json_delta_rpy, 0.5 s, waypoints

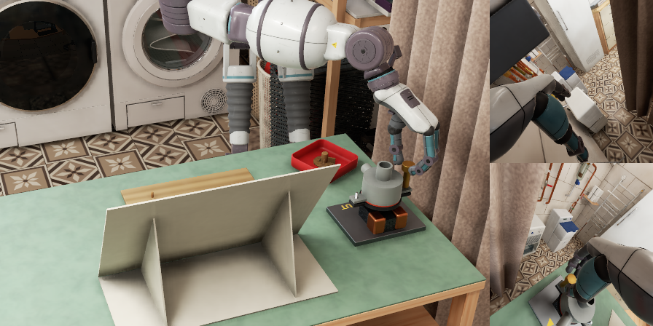R 849 156 143, 0 -2 -100, 76 65 -1, 24, tips 20 37 153, 34 82 155, 8 80 154. L 572 775 198, 0 0 -100, -100 0 0, 119, tips 21 13 152, 30 -130 154, 6 -130 154. Camera 2231 -369 1035, -84 11 -53, 12 99 2

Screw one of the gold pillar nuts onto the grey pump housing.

{"right": {"position": {"x": 1.8, "y": -1.2, "z": 1.3}, "rotation": {"roll": 0.8, "pitch": 0.4, "yaw": 39.3}, "grip": 0.22, "thumb": {"thumb_x": 1.0, "thumb_y": -2.2, "thumb_z": 0.4}, "index": {"index_x": 0.0, "index_y": -0.4, "index_z": -0.1}, "middle": {"middle_x": 1.0, "middle_y": 1.0, "middle_z": 1.0}}, "left": {"position": {"x": 0.8, "y": -0.3, "z": 0.8}}}
